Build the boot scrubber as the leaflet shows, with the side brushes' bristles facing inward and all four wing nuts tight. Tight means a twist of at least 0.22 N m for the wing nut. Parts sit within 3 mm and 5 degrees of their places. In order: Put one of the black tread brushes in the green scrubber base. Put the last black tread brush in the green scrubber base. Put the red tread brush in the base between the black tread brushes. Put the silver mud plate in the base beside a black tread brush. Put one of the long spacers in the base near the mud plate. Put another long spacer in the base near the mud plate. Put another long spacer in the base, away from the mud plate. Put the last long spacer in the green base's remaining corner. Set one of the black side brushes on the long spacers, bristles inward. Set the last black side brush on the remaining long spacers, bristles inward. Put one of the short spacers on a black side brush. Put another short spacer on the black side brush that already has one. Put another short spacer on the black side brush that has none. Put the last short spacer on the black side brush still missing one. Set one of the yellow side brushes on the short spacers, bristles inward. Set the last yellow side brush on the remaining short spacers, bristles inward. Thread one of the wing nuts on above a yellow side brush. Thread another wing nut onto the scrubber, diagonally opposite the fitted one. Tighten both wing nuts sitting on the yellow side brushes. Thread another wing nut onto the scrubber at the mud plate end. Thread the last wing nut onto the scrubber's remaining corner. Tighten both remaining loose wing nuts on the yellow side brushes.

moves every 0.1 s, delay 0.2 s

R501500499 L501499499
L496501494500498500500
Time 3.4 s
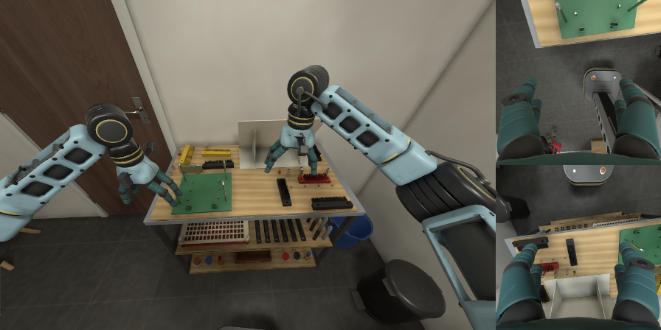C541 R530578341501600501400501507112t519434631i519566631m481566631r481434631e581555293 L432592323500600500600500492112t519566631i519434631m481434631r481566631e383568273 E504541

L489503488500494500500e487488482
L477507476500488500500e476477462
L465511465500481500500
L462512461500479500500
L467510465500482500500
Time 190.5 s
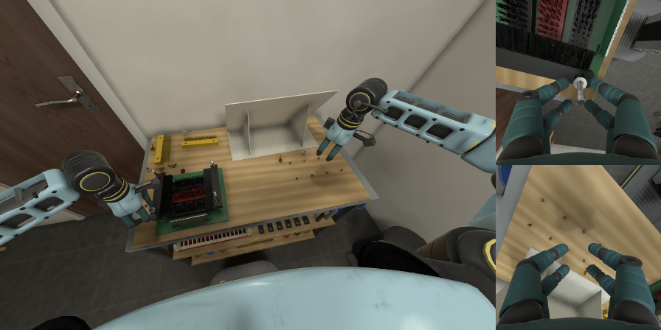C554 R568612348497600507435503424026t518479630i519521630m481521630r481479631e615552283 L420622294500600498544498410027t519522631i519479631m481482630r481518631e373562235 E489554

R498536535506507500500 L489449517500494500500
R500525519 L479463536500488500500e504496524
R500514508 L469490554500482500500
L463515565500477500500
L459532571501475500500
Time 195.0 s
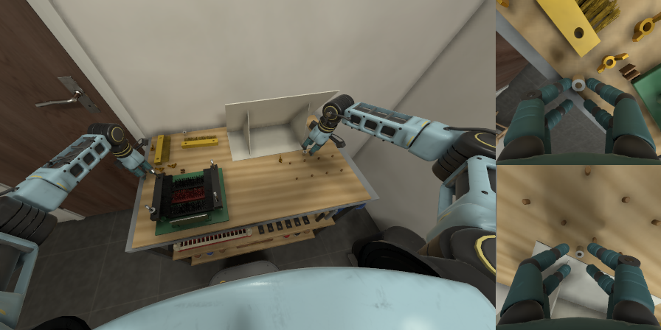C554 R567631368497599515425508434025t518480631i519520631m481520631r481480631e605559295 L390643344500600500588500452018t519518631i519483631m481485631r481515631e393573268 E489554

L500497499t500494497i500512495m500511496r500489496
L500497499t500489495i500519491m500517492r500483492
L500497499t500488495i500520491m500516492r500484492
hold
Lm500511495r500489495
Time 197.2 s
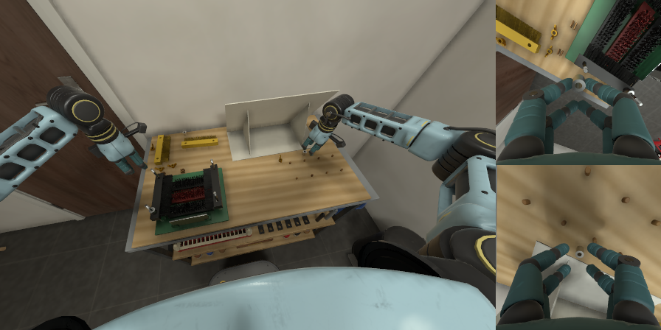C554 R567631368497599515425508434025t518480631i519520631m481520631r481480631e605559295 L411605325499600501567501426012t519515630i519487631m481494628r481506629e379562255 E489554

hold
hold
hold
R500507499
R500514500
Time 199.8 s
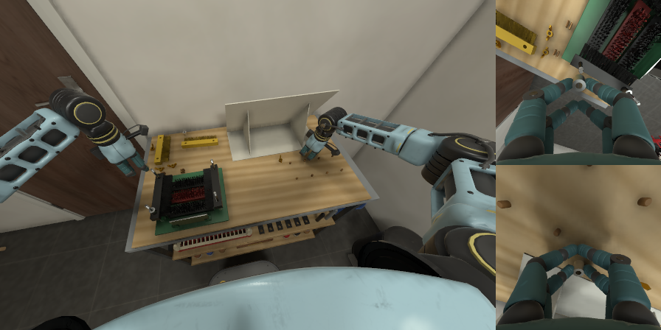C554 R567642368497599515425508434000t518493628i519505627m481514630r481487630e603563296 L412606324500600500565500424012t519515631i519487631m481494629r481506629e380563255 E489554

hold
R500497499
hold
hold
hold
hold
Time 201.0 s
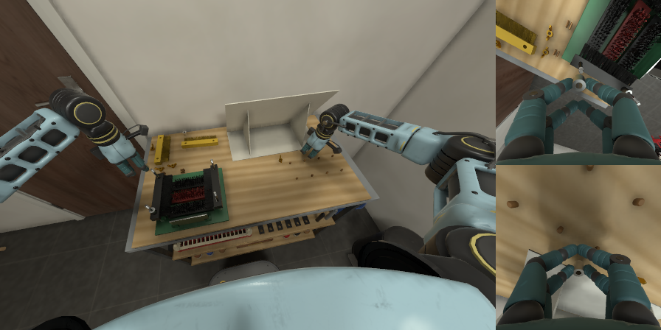C554 R567638368497599515425508434000t518492628i519505627m481514630r481487630e603562295 L412606324500600500565500424012t519515631i519487631m481494629r481506629e380563255 E489554

R500490499r500511495
Rm500489495
Ri500499499
Rm500489496r500511496
Rt500501499
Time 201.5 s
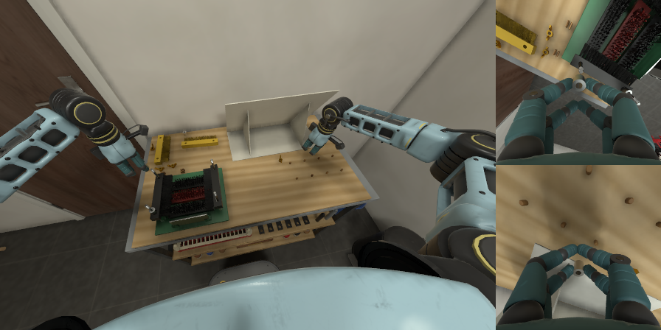C554 R567633368497599515425508434000t518492628i519505627m481515630r481486630e604560295 L412606324500600500565500424012t519515631i519487631m481494629r481506629e380563255 E489554

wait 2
L502500500500500501500
Rm500489496 L504500501
L506501501500500502500
L506502501
L505503500
L503505500
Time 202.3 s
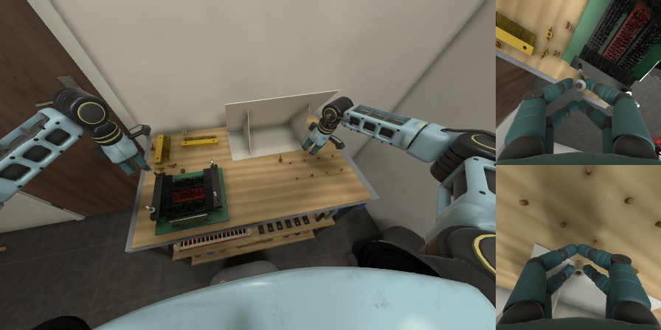C554 R567633368497599515425508434000t518492628i519506627m481515630r481486630e604560295 L413606324499600500566501424012t519515631i519487631m481494629r481506629e380563256 E489554

L501506499
L500508499
L500508499
L500508499
L500506499
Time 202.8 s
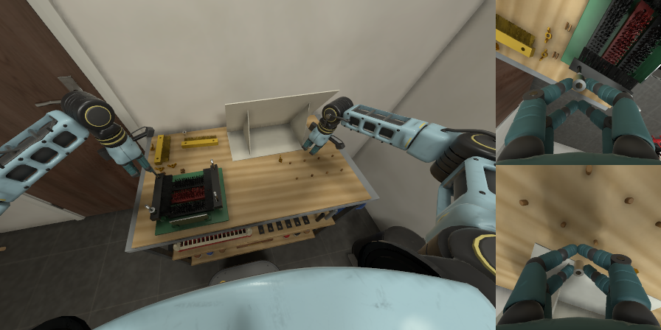C554 R567633368497599515425508434000t518492628i519506627m481515630r481486630e604560295 L414609325498600500565501424012t519515631i519487631m481494629r481506629e381564257 E489554

hold
hold
L500500499
hold
hold
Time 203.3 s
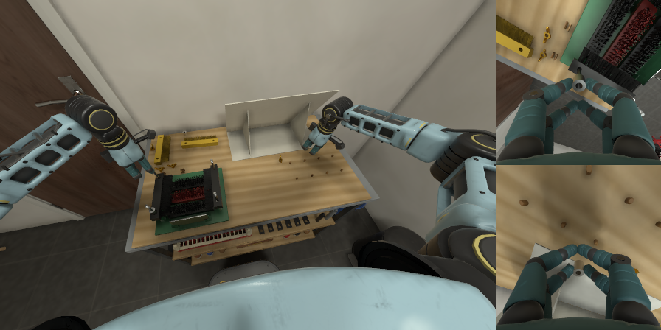C554 R567633368497599515425508434000t518492628i519506627m481515630r481486630e604560295 L414611325498600500565501424012t519515631i519487631m481494629r481506629e381564256 E489554

L500507499
L500516499
L500528499
L500535499
L500531499
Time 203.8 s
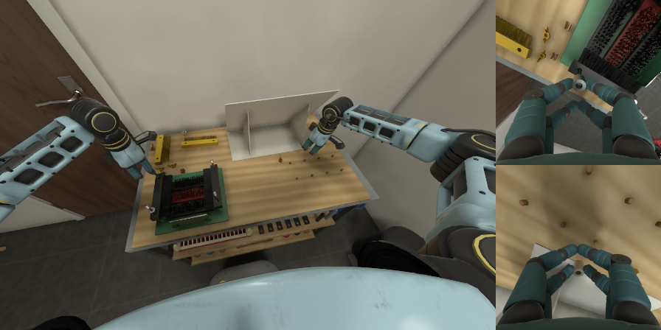C554 R567633368497599515425508434000t518492628i519506627m481515630r481486630e604560295 L414613325498600500565501424012t519515631i519487631m481494629r481506629e381565256 E489554

L500523499
hold
hold
hold
hold
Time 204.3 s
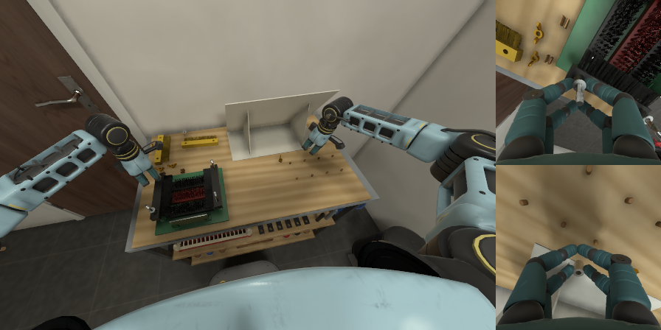C554 R567633368497599515425508434000t518492628i519506627m481515630r481486630e604560295 L414623325498600500565501424012t519515631i519487631m481494629r481506629e382568256 E489554

hold
hold
R501490491500497500500 Lt500496499i500507498m500503499r500497499
R500479482500494500500 Lt500499500i500499500m500501500r500501500
R494463465500488500500 Lt500502500i500498500m500498500r500502500
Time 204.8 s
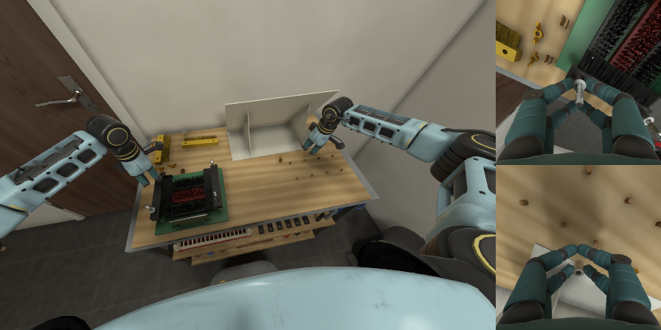C554 R567633368497599515425508434000t518492628i519506627m481515630r481486630e604560295 L414623325498600500565501424012t519515631i519487631m481494629r481506629e382569256 E489554

R483453451500483500500 L499499498t500504500i500496500m500496500r500504500
R463452443500479500500e517481481 L499498499t500507500i500493500m500490501r500510501
R444459442499476500500 L499497499t500507500m500489502r500511502
R429469446499475500500 L500490500t500502500m500490502r500510502
R421478451498475500500 L499483497m500493501r500507501e498491501
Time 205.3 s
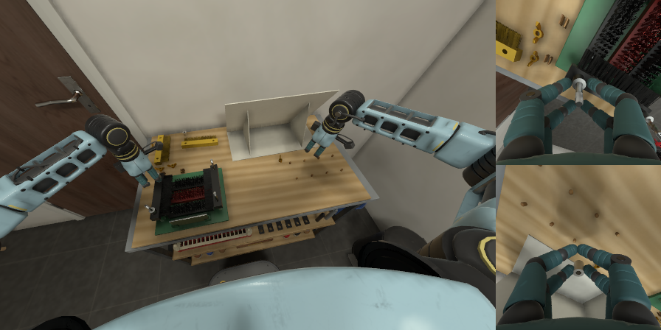C554 R561619354495599516438509422000t518492628i519506627m481515630r481486630e611555288 L414623325498600500565501424023t519521631i519482631m481488629r481512630e381569256 E489554

R417482453499475500500 L494470484500497500500
R414484454499475500500 L487461467500495500500
R413484452499475500500 L481455450500493499500
R413485450499475500500 L476455438500492499500
R414486450499475501500e442502542 L473456433499491499500
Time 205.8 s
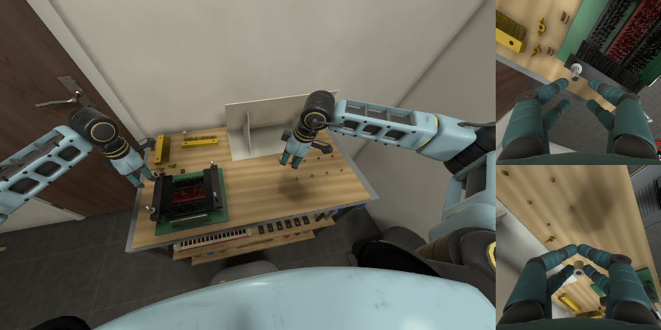C554 R530611336491599512467509406000t518492628i519506627m481515630r481486630e606554294 L412614320498600500568501426027t519521631i519478631m481479631r481521631e379565253 E489554

R414487450500475501500e433501540 L472459433499490499500
R414487452500475501500t500503500i500497500m500493498r500507498e425499536 L475462439499491499500
R415487453500475501500i500496499e418498530 L480467446498492499500
R423490457500478501500t500495502i500505503m500504502r500496502e424496522 L485474458498494500500
R435494463500481501500t500494502i500507503m500506503r500493503e432499513 L490482470498496500500
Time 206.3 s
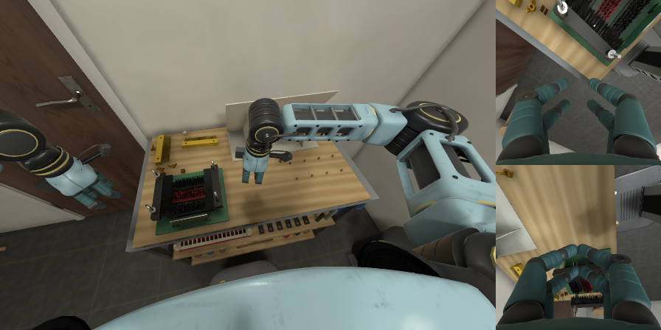C554 R497606318488599508499508400000t518492628i519506627m481507628r481494628e583555311 L402598297499600501576501435027t519521631i519478631m481479631r481521631e371553229 E489554

R456501475500487501500i500507503e453502506 L495490482
R475506486e473504502
R490507494 L501497496
hold
hold
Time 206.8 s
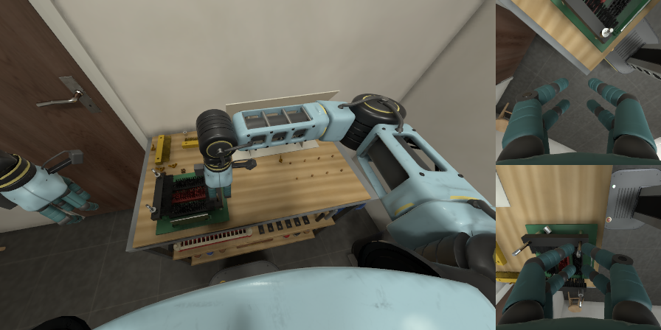C554 R477605307487599506519508402009t518487630i519512631m481512631r481488631e560555317 L399593287499600500578500438027t519521631i519478631m481479631r481521631e372547217 E489554

hold
hold
hold
hold
hold
hold
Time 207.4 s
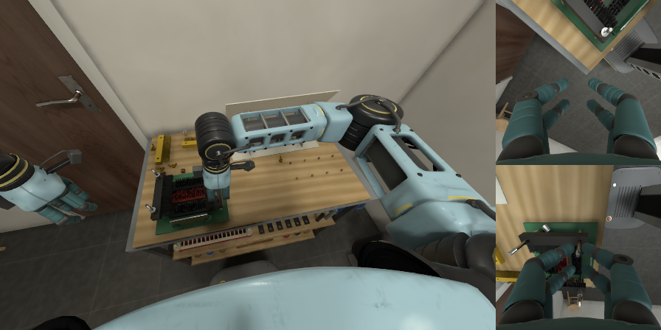C554 R476606307486599505519508402010t518487630i519513631m481513631r481487631e559555317 L399592287500600499579500438027t519521631i519478631m481479631r481521631e372547216 E489554

R502500500
L502499499
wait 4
R502491501t500488500i500512500m500513500r500487500
R502486506499500501500
R505497523497499504500m500511500r500489500
R508516541496499507500t500496500
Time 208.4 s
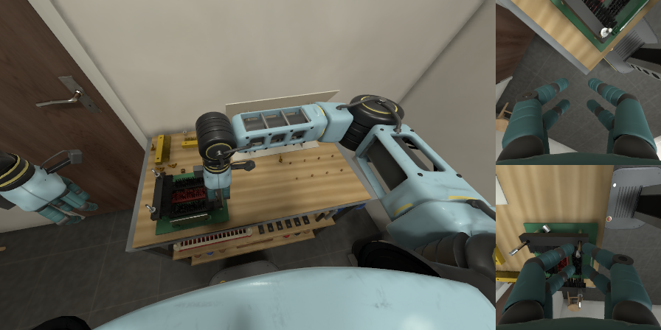C554 R477606307486599505519508402013t518485631i519514631m481514631r481486631e560555317 L399592287500600499578500438027t519521631i519478631m481479631r481521631e372547217 E489554

R510535554494499509500
R511547560494499510500i500501500
R510553557495499510500
R509556550496500509500
R508553537
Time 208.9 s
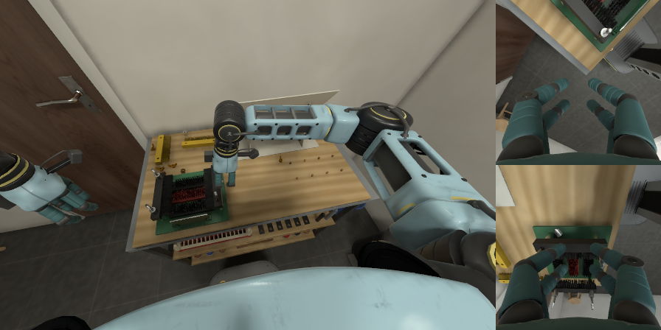C554 R478611321478598499520503402033t518475631i519525631m481525631r481475631e566559315 L399592287499600500579500438027t519521631i519478631m481479631r481521631e372547217 E489554

R507548524499500504500
R505537513
R503526505
R501515501
hold
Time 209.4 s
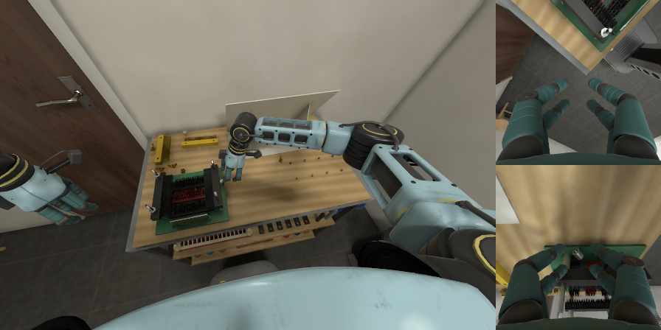C554 R481630335471595494521500402034t518475631i519525631m481525631r481475631e568569313 L399592287499600500579500438027t519521631i519478631m481479631r481521631e372547216 E489554

hold
hold
hold
R500503498
R498508497
R496513497
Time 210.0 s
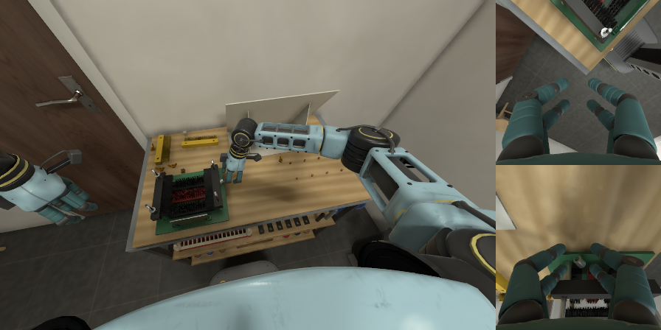C554 R481634336470595495520501402034t518475631i519525631m481525631r481475631e568570312 L399592287500600499579500438027t519521631i519478631m481479631r481521631e372547216 E489554

R495515497
R495516497
R496514496
R497510495
R499506493
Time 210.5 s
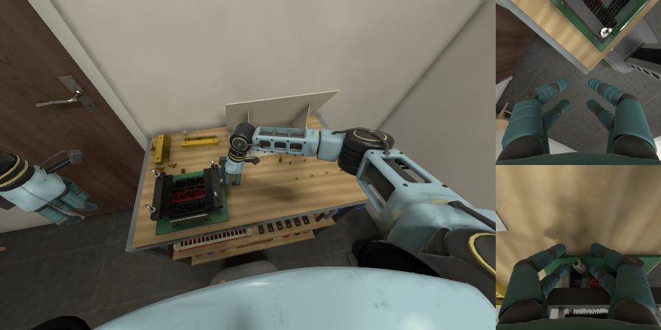C554 R479639335470595495521501402034t518475631i519525631m481525631r481475631e566572312 L399592287500600500579500438027t519521631i519478631m481479631r481521631e372547216 E489554

R500502492
R501500491
R502500492
R502500493
hold
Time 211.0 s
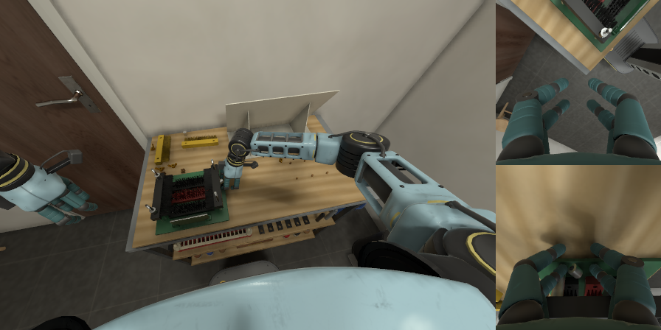C554 R478641333470595495521501402034t518475631i519525631m481525631r481475631e565574312 L399592287500600499579500438027t519521631i519478631m481479631r481521631e372547216 E489554

hold
hold
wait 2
R503497501499500504500
R505495502499500508500r500501500
R505492504497500514500
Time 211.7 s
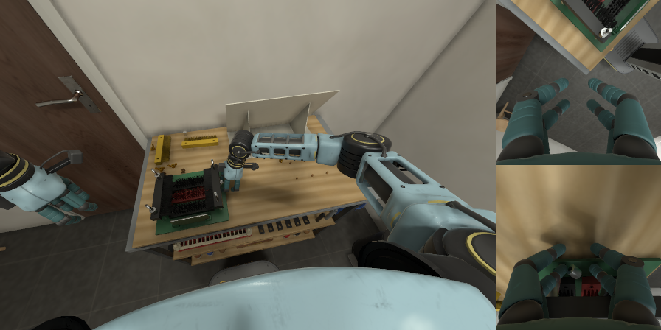C554 R478642331470595495520501402034t518475631i519525631m481525631r481474631e566574311 L399592287500600499579500438027t519521631i519478631m481479631r481521631e372547216 E489554

R504489504496501518500
R503489505496500521500
R503489504496500521500
R502491503497500519500
R502493502497500515500
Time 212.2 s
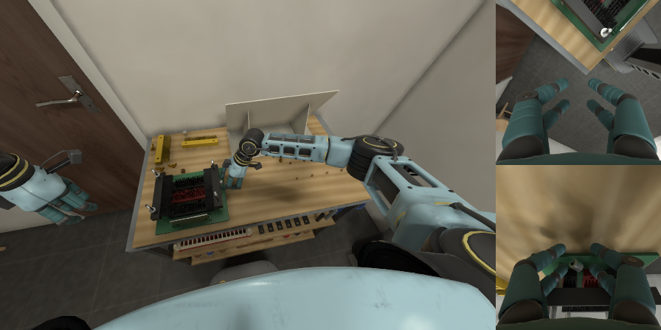C554 R479639333455589491520501402034t518475631i519525631m481525631r481475631e573576309 L399592287500600500578500438027t519521631i519478631m481479631r481521631e372547216 E489554

R502495501
R501497501499501505500
hold
hold
hold
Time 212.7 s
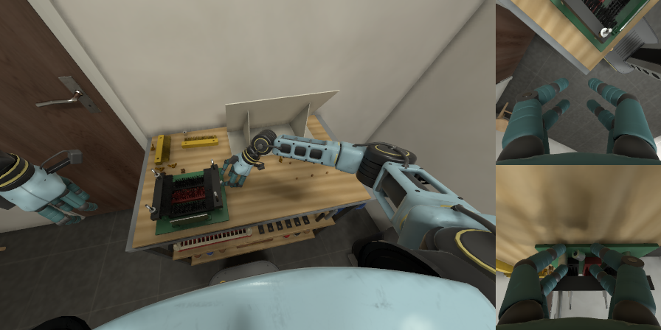C554 R479636334440579488520501402034t518475631i519525631m481525631r481475631e579578306 L399592287500600499579500438027t519521631i519478631m481479631r481521631e372547216 E489554

Rt500505500i500495500m500494500r500506500
R499501499t500511500i500488500m500488500r500512500
R497503499t500511500m500488500r500512500
R496506499t500506501i500495500m500495500r500502500
R495507499t500506498i500489496m500488496r500512496
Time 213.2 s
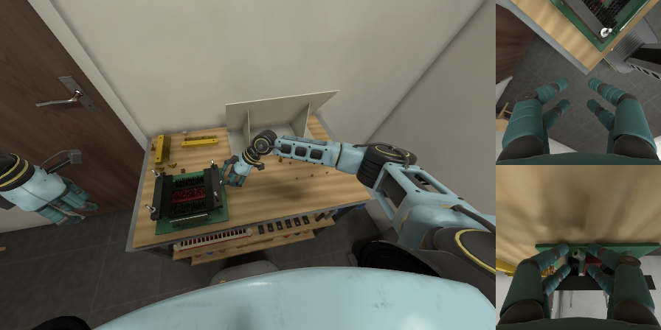C554 R479636334439579489519501402021t518482631i519519631m481519631r481482631e579579306 L399592287499600499579500438027t519521631i519478631m481479631r481521631e372547216 E489554

R496507498t500504500i500496500m500496500r500503500
R497505498t500508497i500487495m500487495r500514495
R498504498t500501501i500501501m500501501r500499501
R499502499t500507497i500489495m500488495r500512495
Rt500497502i500505503m500504502r500497502
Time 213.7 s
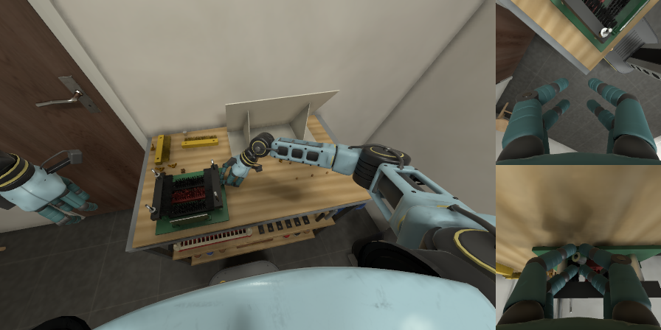C554 R477639333439579489519501402000t518491629i519507629m481507629r481493629e577580306 L399592287499600500578500438027t519521631i519478631m481479631r481521631e372547216 E489554

Rt500498501r500496502
hold
hold
R500500499
R500501499
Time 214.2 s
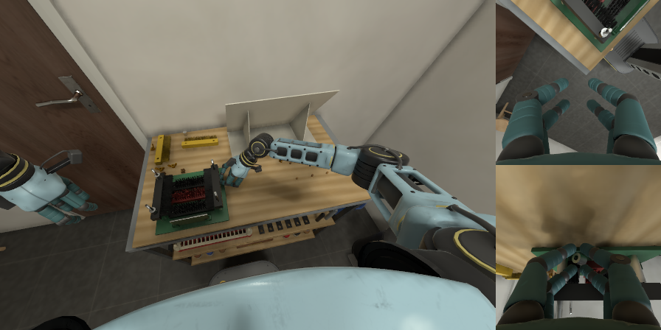C554 R476639333439579489519501402005t518489631i519511631m481510631r481489631e577580306 L399592287499600499579500438027t519521631i519478631m481479631r481521631e372547216 E489554

R499502498
R499503498
hold
R499502499
hold
R499502500
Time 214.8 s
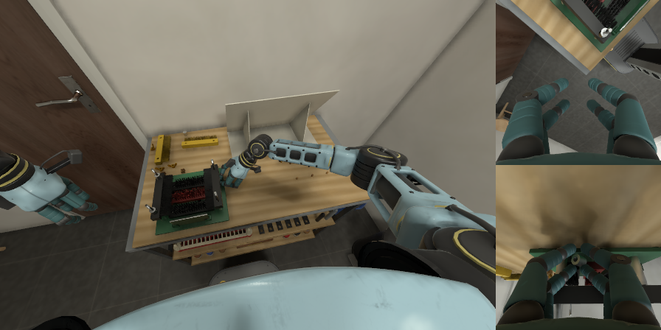C554 R476640333439579489519501402005t518489631i519511631m481510631r481489631e576581306 L399592287499600499579500438027t519521631i519478631m481479631r481521631e372547216 E489554

hold
R499502500
R501499499
hold
hold
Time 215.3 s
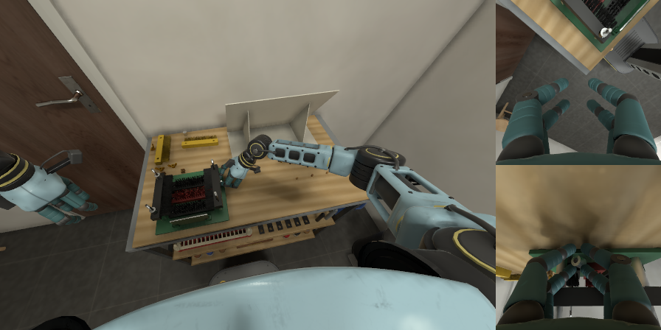C554 R475641333439579489519501402005t518489631i519511631m481511631r481489631e575581306 L399592287499600500579500438027t519521631i519478631m481479631r481521631e372547217 E489554

hold
hold
hold
hold
R501500500
hold
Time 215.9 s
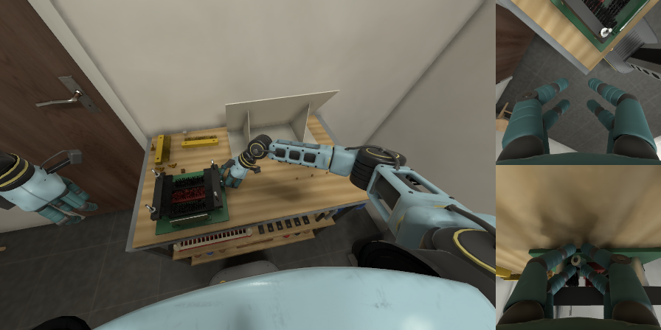C554 R475640333439579489519501402005t518489631i519511631m481511631r481489631e576581306 L399592287500600500579500438027t519521631i519478631m481479631r481521631e372547216 E489554

hold
R501501499
hold
R502502499500502500500
R503501498500504500500
R504501497500506500500
R505501496500508500500
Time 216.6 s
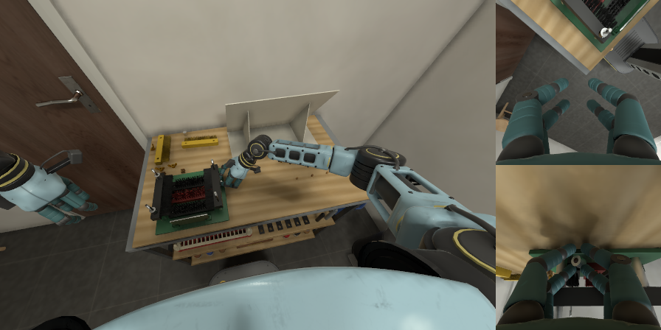C554 R475641333439578489519501402005t518489631i519511631m481511631r481489631e576581306 L399592287499600500579500438027t519521631i519478631m481479631r481521631e372547217 E489554

R506501495500510500500
R506500494500511500500
R506500494500511500500i500503501
R505501494500510500500
R505501495500510501500i500504501
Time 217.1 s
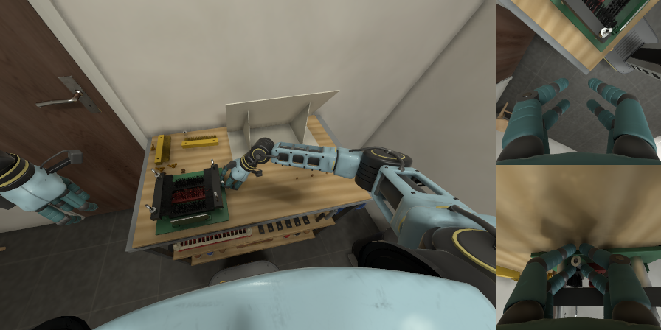C554 R477641332438579495509501400003t518489631i519509630m481511631r481489631e579581305 L399592287500600499579500438027t519521631i519478631m481479631r481521631e372547217 E489554

R504500496500508500500r500501500
R503500496500506500500
R502500497500503500500i500504501
Ri500504501
hold
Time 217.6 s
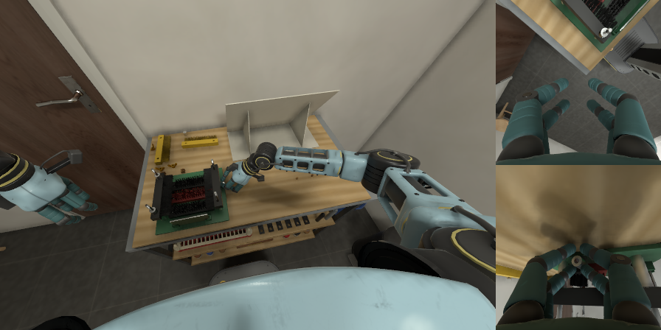C554 R478641331438579503497501400004t518489631i519510630m481511631r481489631e582581303 L399592287500600499579500438027t519521631i519478631m481479631r481521631e372547217 E489554

Ri500504501
Ri500504502
R501499499t500490500i500515501m500510500r500489499
R501498499500499499500t500487500i500521501m500513500r500484499
R501497500500498498500i500522500
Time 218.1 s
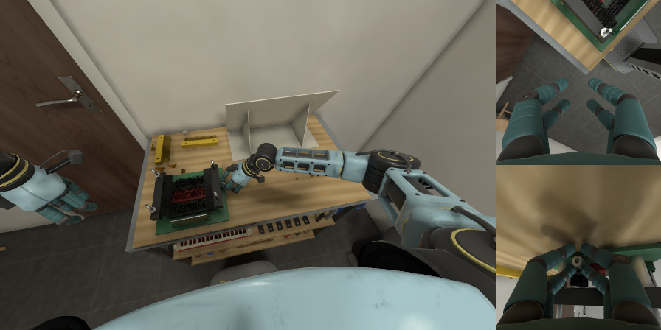C554 R478641331438578504495501400005t518489631i519511630m481511631r481489631e582581303 L399592287500600499578500438027t519521631i519478631m481479631r481521631e372547217 E489554

R501495501501494494500i500517500r500493500
R501494502501490489500i500503500
R501494503502487485500i500494500
R500494503502485482500i500492500r500501500
R500495503503483481500
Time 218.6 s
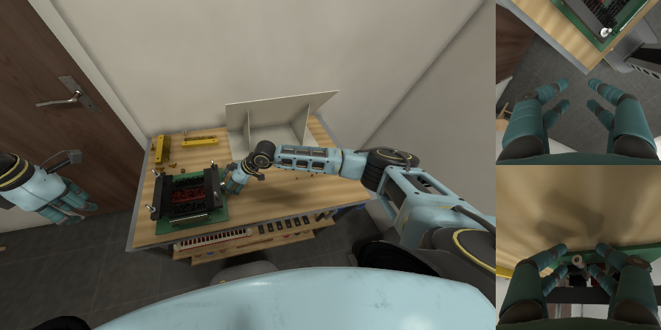C554 R479640331442581501500502400040t518477631i519533631m481523631r481475631e581579305 L399592287499600500579500438027t519521631i519478631m481479631r481521631e372547217 E489554

R500495502503483481500
R500496502502486483500i500498500
R500497501501489487500
R501498501
R501498500501497496500
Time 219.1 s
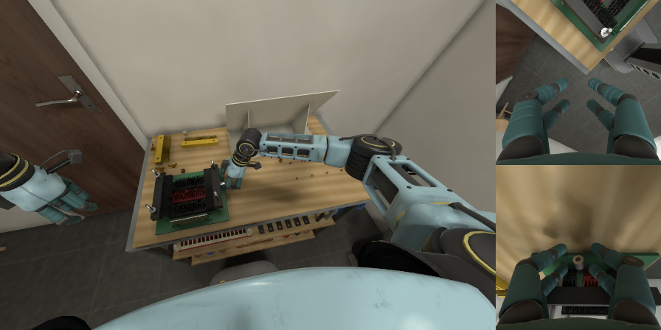C554 R479638332463593494521502402032t518476631i519525631m481524631r481476631e570575310 L399592287499600499579500438027t519521631i519478631m481479631r481521631e372547216 E489554

hold
hold
hold
R501502500500499500500
R500505499500499499500
